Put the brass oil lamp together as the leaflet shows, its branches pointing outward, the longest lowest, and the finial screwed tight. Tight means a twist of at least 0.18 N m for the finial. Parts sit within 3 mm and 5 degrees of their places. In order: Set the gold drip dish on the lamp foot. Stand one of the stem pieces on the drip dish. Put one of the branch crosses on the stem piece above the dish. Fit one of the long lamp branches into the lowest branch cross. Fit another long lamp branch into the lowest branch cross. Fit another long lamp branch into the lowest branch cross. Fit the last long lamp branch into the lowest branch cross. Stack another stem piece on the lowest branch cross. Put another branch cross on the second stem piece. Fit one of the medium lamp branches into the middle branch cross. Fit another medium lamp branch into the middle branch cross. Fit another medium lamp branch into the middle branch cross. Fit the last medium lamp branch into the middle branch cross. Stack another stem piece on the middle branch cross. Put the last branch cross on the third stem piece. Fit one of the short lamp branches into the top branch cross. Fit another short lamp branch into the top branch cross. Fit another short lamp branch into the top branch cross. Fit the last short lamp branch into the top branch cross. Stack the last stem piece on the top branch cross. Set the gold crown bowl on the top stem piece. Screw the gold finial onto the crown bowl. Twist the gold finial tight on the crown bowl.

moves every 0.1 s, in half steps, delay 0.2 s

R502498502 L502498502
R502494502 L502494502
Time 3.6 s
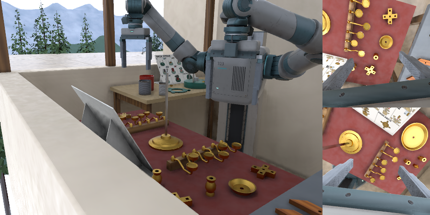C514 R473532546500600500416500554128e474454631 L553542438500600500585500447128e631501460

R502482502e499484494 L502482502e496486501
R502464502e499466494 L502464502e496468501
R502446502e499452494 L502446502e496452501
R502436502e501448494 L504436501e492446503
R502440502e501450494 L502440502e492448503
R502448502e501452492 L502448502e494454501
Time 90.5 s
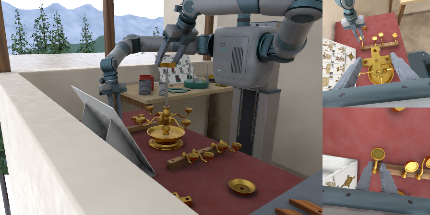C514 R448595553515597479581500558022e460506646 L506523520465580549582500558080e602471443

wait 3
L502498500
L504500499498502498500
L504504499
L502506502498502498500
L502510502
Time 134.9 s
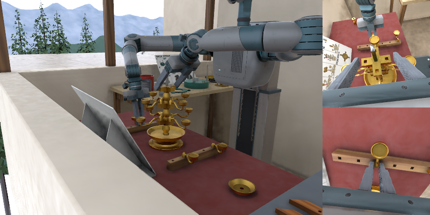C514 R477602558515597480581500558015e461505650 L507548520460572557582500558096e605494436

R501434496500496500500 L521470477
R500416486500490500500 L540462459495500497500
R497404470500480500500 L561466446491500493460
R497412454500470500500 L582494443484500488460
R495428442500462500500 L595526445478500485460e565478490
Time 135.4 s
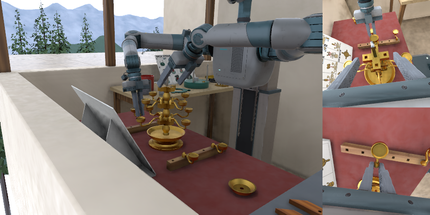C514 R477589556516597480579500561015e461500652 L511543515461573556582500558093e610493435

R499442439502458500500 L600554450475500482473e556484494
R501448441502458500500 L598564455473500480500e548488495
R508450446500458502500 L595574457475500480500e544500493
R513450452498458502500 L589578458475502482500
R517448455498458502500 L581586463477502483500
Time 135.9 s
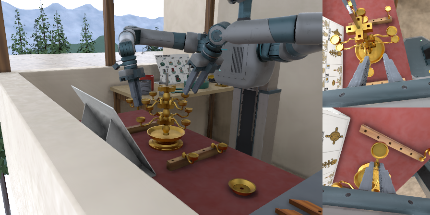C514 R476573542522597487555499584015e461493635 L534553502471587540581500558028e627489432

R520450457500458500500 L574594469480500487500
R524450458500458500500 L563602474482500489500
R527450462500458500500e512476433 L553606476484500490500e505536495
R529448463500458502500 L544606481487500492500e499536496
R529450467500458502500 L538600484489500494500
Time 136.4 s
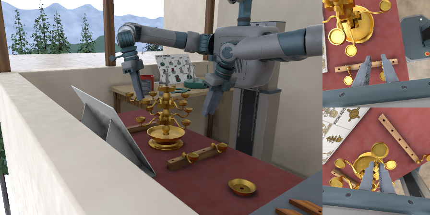C514 R481562532525597494524500597015e462488621 L550575494481594527581500558028e633495431

R534450469500458502500 L529586490491500495500
R536450468500460500500 L519566493
R538448470500460500500 L510538498498500498500
R536450472500458500500 L504516499
R536450472500458500500
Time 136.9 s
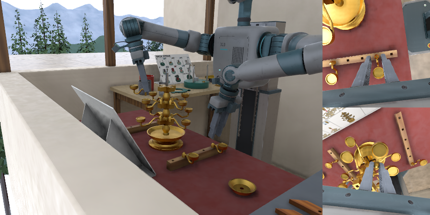C514 R488551524525597503491500600015e466483608 L556594492484596522582500558028e633503431

R536450472500458500500
R536450470500458500500
R536450472498458502500
R539456474498460502500
R537466478498464500500e527482451
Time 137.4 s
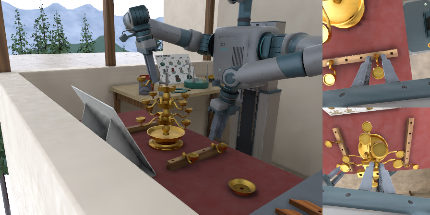C514 R495541518523597510462500592015e470479597 L556594492484596522582500558028e633504431

R535494491500474500500
R529518504500484500500
R518522509
R507512507
hold
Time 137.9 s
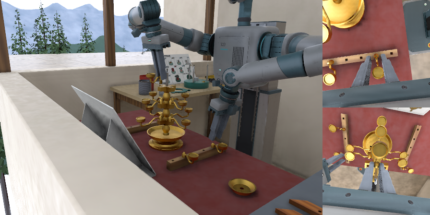C514 R503539515519597514442499582015e475477589 L556594492484596522582500558028e633504431

hold
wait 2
L501498504
R499498506
L499498504
hold
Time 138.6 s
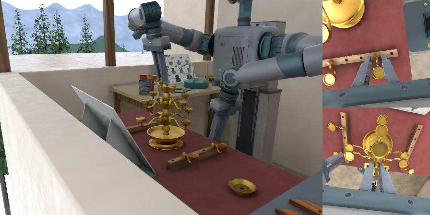C514 R503540515519597514442500582015e475477589 L556594492484596522582500558028e633504431

L501498504
hold
hold
hold
R501500504500500498500
R501504506
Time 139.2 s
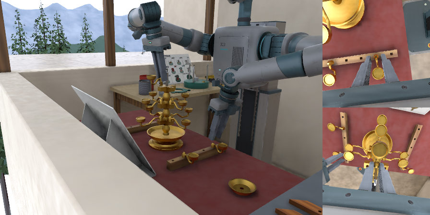C514 R503540515519597514442500582015e474477589 L556594492484596522582500558028e632504431

R499508506
R501510504
R501512504
R501512504
R501512504
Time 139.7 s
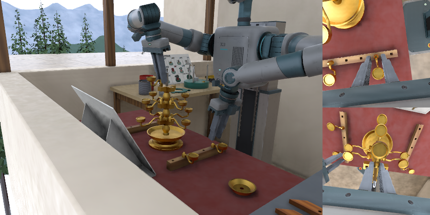C514 R503541515520597514442500582015e474479590 L556594492484596522582500558028e632504431

R500512502
R500512502
R500512502
R501506504500500500500
hold
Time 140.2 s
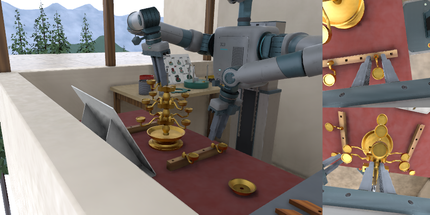C514 R503545515520597514442500582015e473481590 L556594492484596522582500558028e632504431

hold
R501502504500500500515 L495520507498500498500
R501502504500500500513 L490542512
L490550514e462524504
R500498502 L492540511
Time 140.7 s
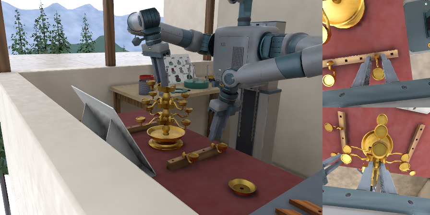C514 R503546515520597514442500582028e473481590 L555598493485597521582500558028e630505431

L497522507
R502494502 L501508504500500500472
R498474500
R490454502500502500500
R485446519500512500500
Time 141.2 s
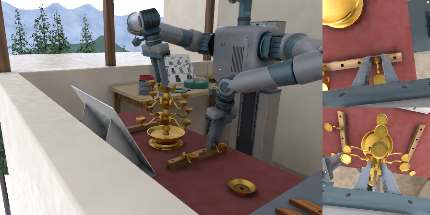C514 R503544515520597514442500582028e473481589 L554603494485597521582500558015e626508431

R480456543500522500500
R481486572500534500500e472488581
R483516590500540498500e463502603 L498496502
R487536599500544498500 L500484502
R487542601500544498500 L498468502
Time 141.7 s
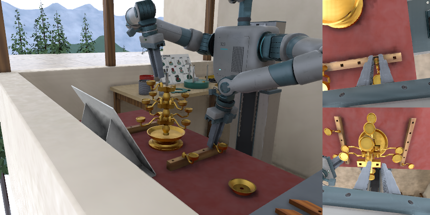C514 R499539525523597510459500591028e469476603 L554603494486597521582500558015e627508431

R489544603502544500500 L498448502
R489544601502546498500 L497434505500496500500
R491544599502546498500e485522618 L491416509498488500500e498452502
R490546597500544498500e491522617 L484404517500480500500e489444506
R494546594500544500500 L473410524500470500500
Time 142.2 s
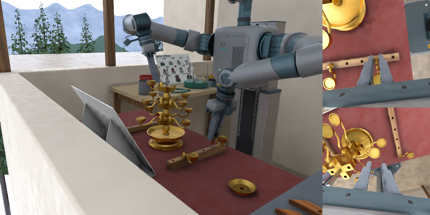C514 R496549547526597501493500600028e463481630 L553592494485597521580500560015e628502431

R496548592500544500500 L466428527500464498500
R497550587502544500500 L464444530500460498500
R498552583502544498500 L462450528500458500500
R502552579500544498500 L464450530500458500500
R505554574500544500500 L464450530498458500500
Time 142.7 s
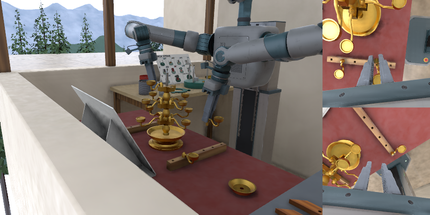C514 R494559566525597493525500597028e463486652 L547577499481597516563500578015e622494432

R512556567500544500500e521530582 L464450530498458500500e439458521
R519560556502544500500e520530568 L464450530500458500500e441456523
R528568540500546500500e513532547 L464450528500458500500e441458527
R538574525500546500500 L466450527500458500500e442458529
R548580511500544500500 L466450527500458500500e442456531
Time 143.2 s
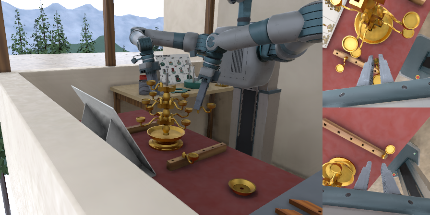C514 R497574582521597484560500580028e468495675 L537564506476597507530500595015e607483437

R551580502500540500500 L466450527500458500500e443456535
R544576499500532500500 L466450527500460500500e445456537
R530564499500524500500 L466450527500460500500e445454541
R516540500 L466450527500458500500e448454542
L468450527500458500500e452454544
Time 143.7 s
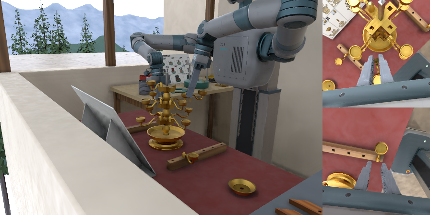C514 R506591583516597480579500561028e467502674 L529554512476597500501500600015e596475443

L468450527500458500500
R504498499 L468450527500458500500
L468450529500458500500
L468450527500458500500
L465456525500460500500
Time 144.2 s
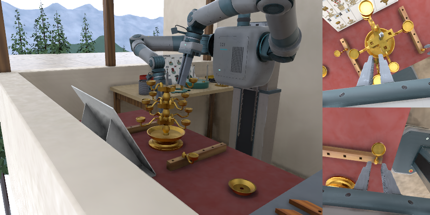C514 R507594583515597479582500558028e467506673 L520542519478597492465500594015e583462456

L467468521500464500500
R502498500 L471494510500474500500
L475518498500484500500
L487522492
L495512495
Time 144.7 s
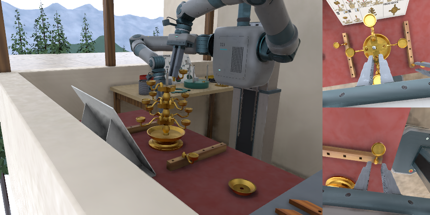C514 R507594583515597479582500558028e467506673 L513538523481597486443500582015e575457464

hold
hold
hold
hold
hold
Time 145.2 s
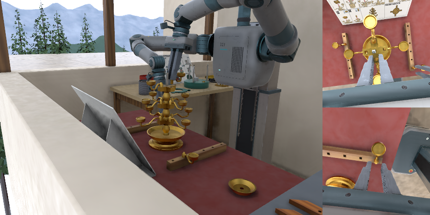C514 R507594583515597479582500558028e467506673 L512540522481597486442500582015e575458464

L504498497
R504500497 L505498495
hold
hold
R502498498
hold
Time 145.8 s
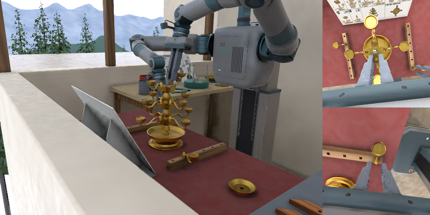C514 R507595583515597479582500558028e466506672 L512540521481597486442500582015e575459464

hold
L504498501
L505500503500500502500
L507504503
L504508501
L504510501
L502512500e496502503
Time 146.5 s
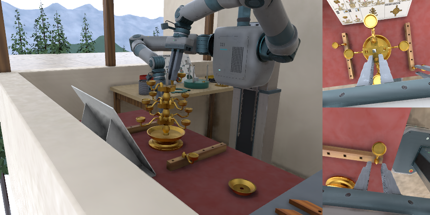C514 R507595583515597479582500558028e466506672 L512541522480597486442500582015e575459464

L504512499e496502503
L504512499e496506501
L504510499
L504512499
L504510499500500500500
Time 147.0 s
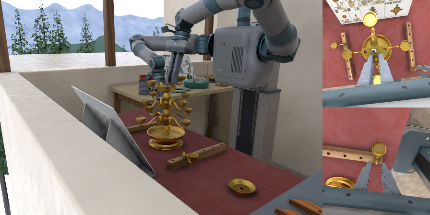C514 R507595583515597479582500558028e466506672 L512544522480597486442500582015e574459464

hold
hold
L502498500
hold
hold
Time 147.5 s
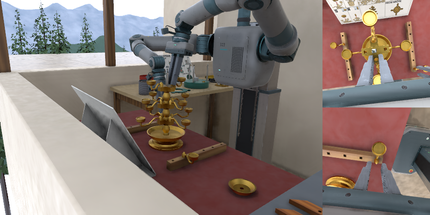C514 R507595583515597479582500558028e466506672 L512545522480597486442500582015e574460464

hold
R504500499 L504498499500500500515
R507520495 L504498499500500500513
R510538488
R512546488
R508538489
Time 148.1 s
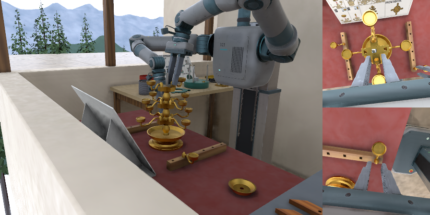C514 R507597582515597479582500558028e466508670 L512545522480597486442500582028e574460464

R507522495
R504508497498500500472 L504496501
L509478505
L513460504500502502500
L523450488500510502500
